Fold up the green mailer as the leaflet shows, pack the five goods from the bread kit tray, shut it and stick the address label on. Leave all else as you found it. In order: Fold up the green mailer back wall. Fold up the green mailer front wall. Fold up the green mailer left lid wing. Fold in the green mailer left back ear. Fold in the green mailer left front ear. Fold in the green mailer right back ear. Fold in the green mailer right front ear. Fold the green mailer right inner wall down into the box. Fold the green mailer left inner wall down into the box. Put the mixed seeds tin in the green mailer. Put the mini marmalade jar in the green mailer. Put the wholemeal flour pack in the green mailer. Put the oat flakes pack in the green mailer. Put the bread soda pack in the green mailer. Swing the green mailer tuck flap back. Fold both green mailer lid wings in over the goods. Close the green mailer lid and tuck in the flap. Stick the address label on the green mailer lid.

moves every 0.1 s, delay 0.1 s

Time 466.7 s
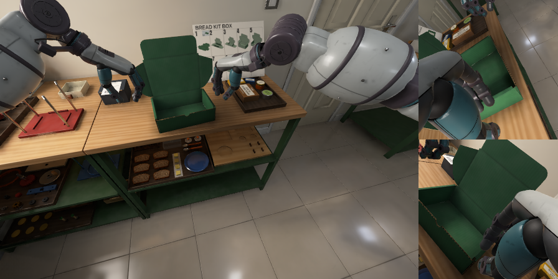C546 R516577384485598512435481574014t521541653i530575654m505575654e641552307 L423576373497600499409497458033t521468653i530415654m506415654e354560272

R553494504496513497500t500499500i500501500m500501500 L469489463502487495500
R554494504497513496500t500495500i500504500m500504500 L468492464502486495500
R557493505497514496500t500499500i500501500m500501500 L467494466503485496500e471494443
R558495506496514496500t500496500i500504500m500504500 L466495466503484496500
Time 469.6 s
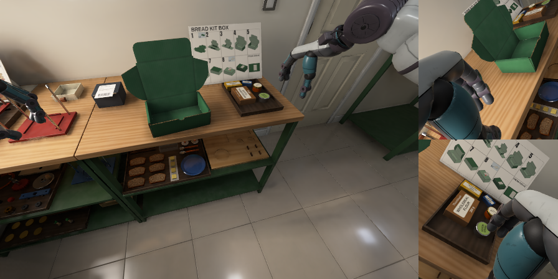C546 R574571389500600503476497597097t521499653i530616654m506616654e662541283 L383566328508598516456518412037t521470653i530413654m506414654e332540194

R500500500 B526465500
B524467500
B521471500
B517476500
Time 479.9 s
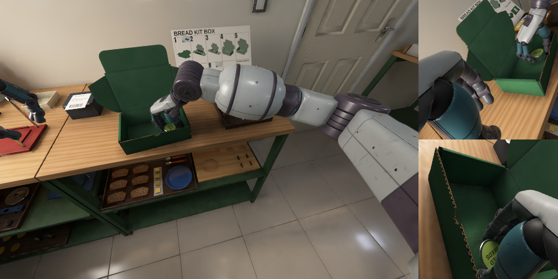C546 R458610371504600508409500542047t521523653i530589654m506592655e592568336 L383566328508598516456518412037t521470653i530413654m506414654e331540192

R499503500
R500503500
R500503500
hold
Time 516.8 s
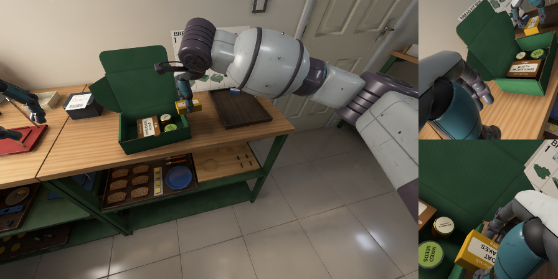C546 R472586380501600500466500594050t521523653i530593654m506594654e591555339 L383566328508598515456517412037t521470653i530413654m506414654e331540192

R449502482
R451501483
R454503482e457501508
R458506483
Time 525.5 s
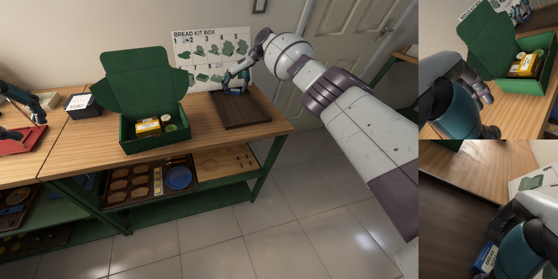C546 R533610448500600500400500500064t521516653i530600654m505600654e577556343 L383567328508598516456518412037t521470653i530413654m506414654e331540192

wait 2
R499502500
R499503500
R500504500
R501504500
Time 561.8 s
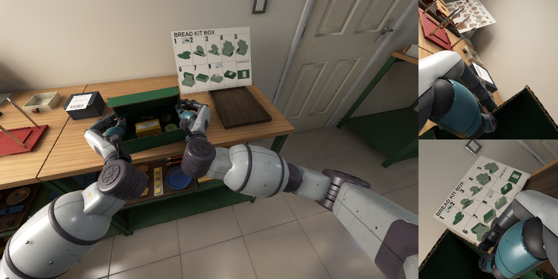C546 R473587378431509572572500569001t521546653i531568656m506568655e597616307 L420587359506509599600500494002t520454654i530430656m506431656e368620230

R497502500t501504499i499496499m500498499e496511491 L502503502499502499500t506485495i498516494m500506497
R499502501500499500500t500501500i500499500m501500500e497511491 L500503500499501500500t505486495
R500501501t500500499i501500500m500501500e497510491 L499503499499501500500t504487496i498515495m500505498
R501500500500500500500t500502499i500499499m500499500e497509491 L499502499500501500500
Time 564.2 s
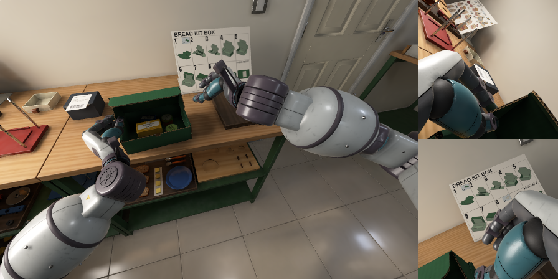C546 R492566371430562536533484593039t521528653i530587655m506587655e628577312 L419588358505508600600500495000t523453653i530433655m506433655e369622227

R498473506495490485500i500501500m500501500
R494477505495490485500i500502500m500502500
R486481503496490485500e480473525
R478486502496490486500t500499500
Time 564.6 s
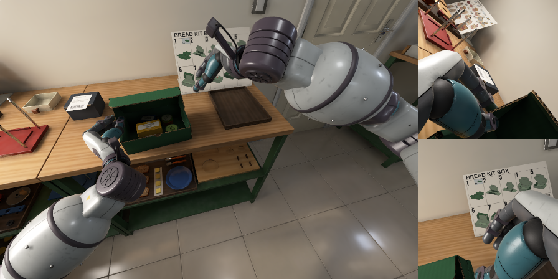C546 R490557372441578522516485597041t521528653i530589655m506589655e623565321 L419588358505508600600500495000t522454654i530433655m505433655e369622227

R473491501495490486500
R470493501495490485500t500498500i500501500m500501500
R469494500495490485500
R468494500495490485500m500501500e457477526
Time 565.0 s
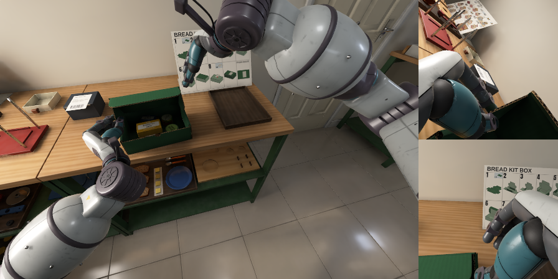C546 R479554372456589509500490599043t521526653i530590655m506590655e608558332 L419588358505508600600500495000t522454654i530433655m505433655e369622227

R468494500495490485500i500501500m500501500
R467493500496490485500t500499500m500501500
R466495498496490485500i500501500m500501500
R465497497495490486500
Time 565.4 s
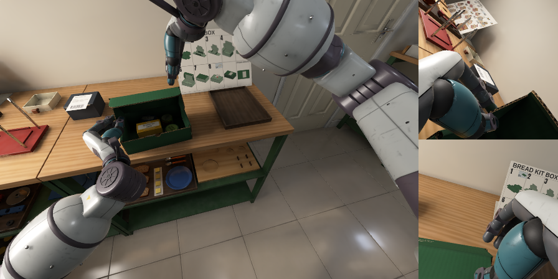C546 R466552371475597498484498599045t521526653i530591655m506591655e590548341 L419588358505508600600500495000t522454654i530433655m505433655e369622227

R463504498495490486500t501498500i500502500m500501500e452480514
R462508500495490486500i500501500
R461512501494491487500i500502500m500502500
R463514500494492488500t500499500 Lt500489497i499510496
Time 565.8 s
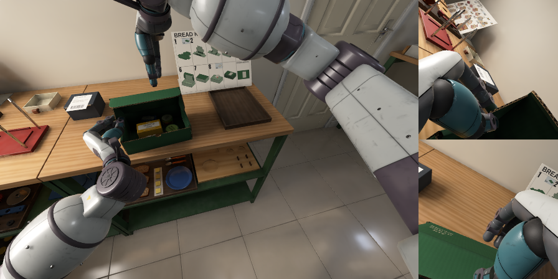C546 R454555370493599489473508596047t522524653i530592655m506592655e575543345 L419588358505508600600500495000t522454654i530433655m505433655e369622227

R472514501496494491500t500499500
R482514500498496494500
R493515501499498497500
R498516500
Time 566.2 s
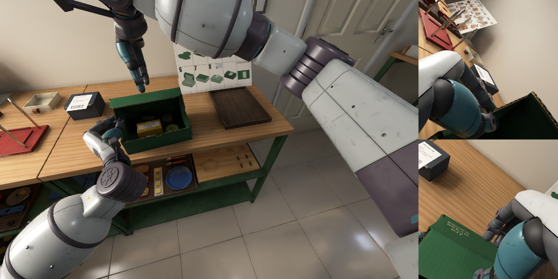C546 R444560370506598483467518593049t522523653i530593655m506593655e560541347 L419588358505508600600500495000t522454654i529434655m505433655e369622227

R501516500e505506500
R501516500
R502514500
R501512500
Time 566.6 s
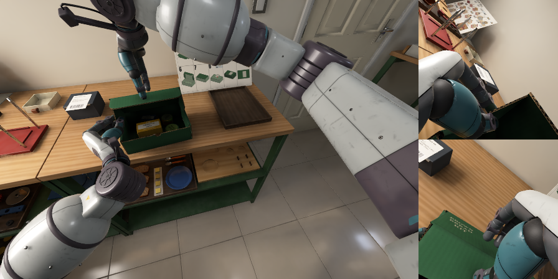C546 R444566370506598483467518593050t522523653i530593655m506593655e560543347 L419588358505508599600500495000t521454654i529434655m505433655e369622227

R502509500
hold
R501502500
hold
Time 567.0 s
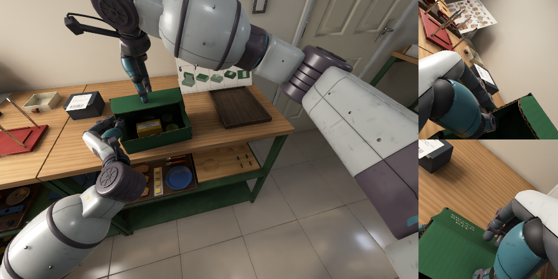C546 R445569369506598483467518593050t522523653i530593655m506593655e561545347 L419588358505508599600500495000t521454654i529434655m505433655e369622227

Rt499500500
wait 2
Rt499499500 Lt502482493i500514494m501506497
Lt503473489i500520491m501509495
Lt501486495i500510496m501505498
Lt500501500i499500500m500499500
L500499499i497498500
Lt499501500m499498500
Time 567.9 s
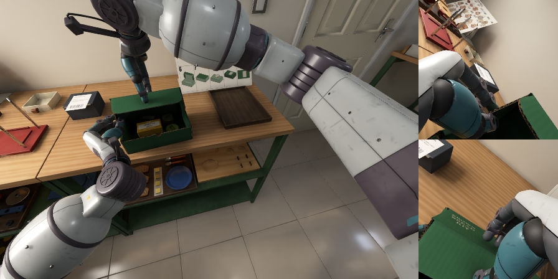C546 R445569369506598483467518593050t521522653i530593655m506593655e561545347 L419588358505509599600500495000t522454654i531434655m506433655e369622227

Li499499500
Lt500501500i499498500m500498500
Lt500504500i499495500m500496500
Lt500505500m500496500
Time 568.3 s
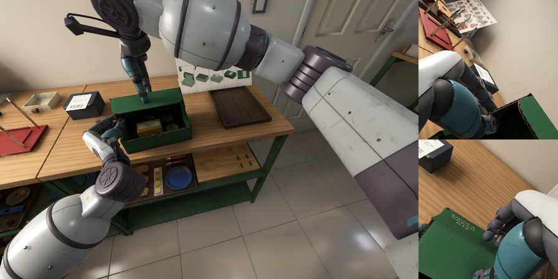C546 R445569369506598483467518593050t521522653i530593655m506593655e561545347 L419588358506509599600500494006t521457654i530431655m505430655e369622227

Lt500503500m500497500
Rt500500501 Lt500499500
Lt500500499i500497500m501497500
L501500499t500502500i500495500m501495500
Rt500501500 L501500497t500501500i500497500m500497500
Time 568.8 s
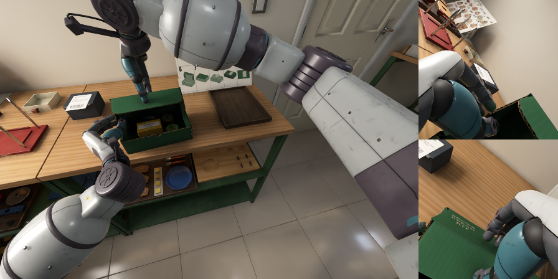C546 R445569369506598483467518593050t521522654i530593655m506593655e561545347 L419588357506509599600500494014t521459653i529425655m506425655e369622227

L502500494t500504500i500495500m500496500
L503500488t500502500i500498500m500498500
L505500481t500505500i500495500m500495500e498501490
Rt500501499 L504499477499501501500t500505500i500496500m500495500
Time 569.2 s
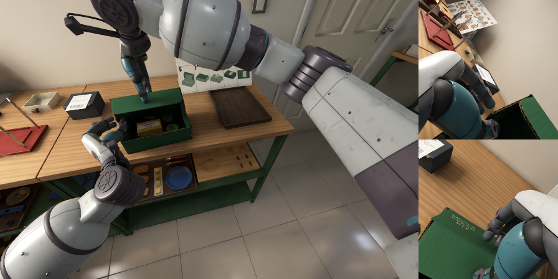C546 R445569369506598483467518593050t521523654i530593655m506593655e561545347 L420588353506509599600500494021t521463653i529421655m506421655e369623224

L500497478497503504500
L493495482495505507500t500501500i500499500m500499500e475477481
L485494487493507509500
L479492491492509511500i500501500m500501500
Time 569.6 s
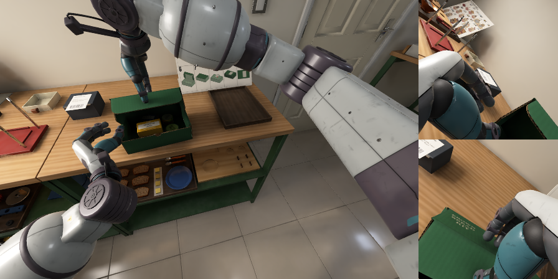C546 R445569369506598483467518593050t521522653i530593655m506593655e561545347 L418586345511515598599508488028t521466653i529418655m506418655e360615217

L476491493491510512500m500501500e456445474
L477491493491511512500t500499500i500501500m500501500
L478491495491511512500m500501500
L482494499492511512500t500497500i500502500
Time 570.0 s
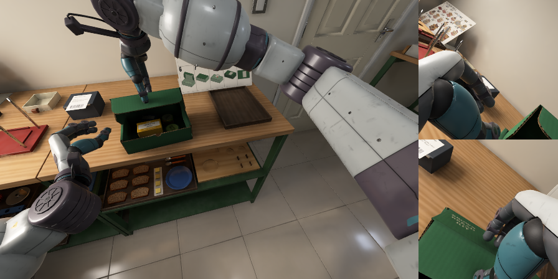C546 R445569369506598483467518593050t521522653i530593655m506593655e561545347 L410584342521529593594522472026t521465653i529419655m506419655e344593207

L486495505493512513500t500499500m500501500
L490497511495513512500t500498500
L491497514496513512500m500502500
L491498515496514512500i500501500m500501500
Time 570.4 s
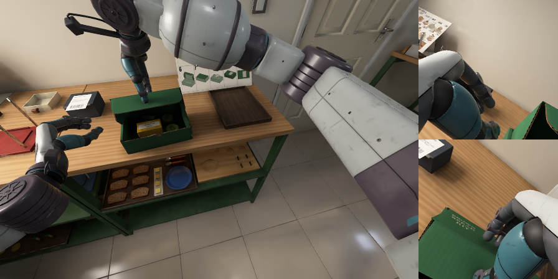C546 R445569369506598483467518593050t521522653i530593655m506593655e561545347 L406583346530541586583534456023t521463653i529421655m506420655e337577201

L491498514496514512500m500502500
Rt500502501 L490498513496514512500t500498500i500501500m500501500
L491498513496513512500t500499500m500502500
L490497515496513512500t500498500i500501500m500501500
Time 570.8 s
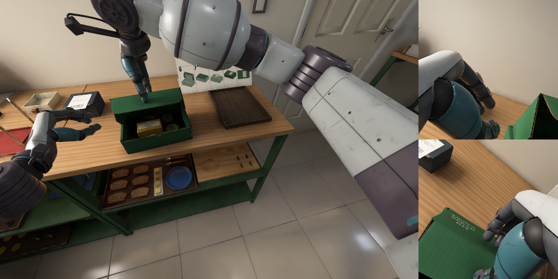C546 R445569369506598483467518593050t521523654i530593655m506593655e561545347 L403582351537551578566544439020t521462653i529422655m506422655e334566199

L491498515496514512500i500501500m500501500
L491498515496514512500t500498500i500502500
L491497515496514512500t500499500m500501500
L492497515496514512500t500499500
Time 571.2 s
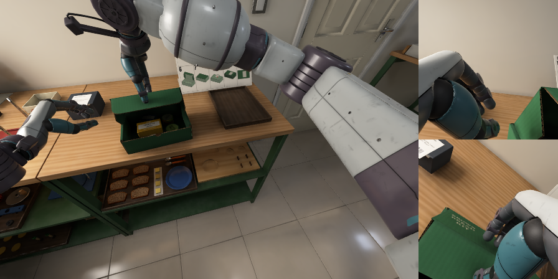C546 R445569369506598483467518593050t521523654i530593655m506593655e561545347 L400582355540561568548549428017t522460653i529423655m506423655e333561199

Rt501501499 L492498515496514512500i500501500m500502500
L493498512497511509500
L496498507499506505500
hold
